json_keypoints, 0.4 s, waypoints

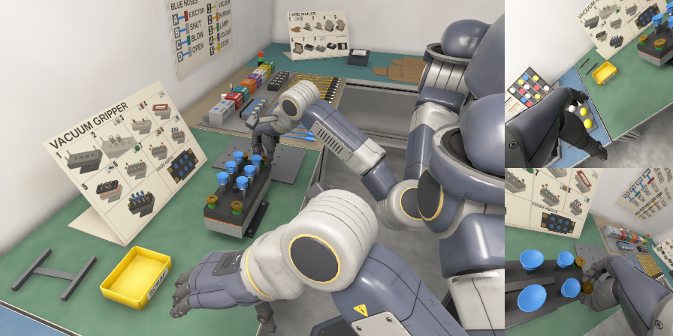R 466 -107 935, -1 0 -100, 80 -61 -1, 19, tips 16 28 125, 24 62 126, 7 64 126, -10 40 66, -21 39 59. L 335 357 999, 0 0 -100, -100 0 0, 96, tips 15 12 123, 21 -106 124, 4 -106 125, -13 -107 122, -28 -104 102. Base. Camera 210 572 1411, 32 -75 -57, -92 -40 0
{"right": {"points": [466.6, -107.2, 1055.3, 450.1, -95.1, 935.4, 481.5, -118.9, 935.2], "thumb": [16.0, 28.5, 124.8], "index": [24.1, 62.2, 125.8], "middle": [6.6, 63.7, 125.7], "ring": [-10.1, 40.1, 65.8], "little": [-21.2, 39.1, 59.2]}, "left": {"points": [335.7, 357.3, 1119.2, 277.3, 356.9, 999.3, 393.3, 356.9, 999.0], "thumb": [15.0, 12.0, 123.1], "index": [21.1, -105.6, 124.2], "middle": [4.0, -106.2, 125.3], "ring": [-12.6, -106.9, 121.5], "little": [-28.2, -104.4, 102.2]}, "base": [0.0, 0.0, 0.000]}

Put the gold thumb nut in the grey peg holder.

{"right": {"points": [464.9, -107.8, 1056.8, 453.8, -109.4, 936.8, 475.9, -105.3, 936.8], "thumb": [15.7, 48.6, 117.6], "index": [21.7, 51.2, 121.6], "middle": [5.6, 52.7, 121.7], "ring": [-10.0, 40.0, 60.5], "little": [-20.2, 40.1, 54.9]}, "left": {"points": [335.5, 357.1, 1119.4, 277.2, 356.7, 999.5, 393.2, 356.7, 999.2]}, "base": [-0.1, -0.1, 0.000]}
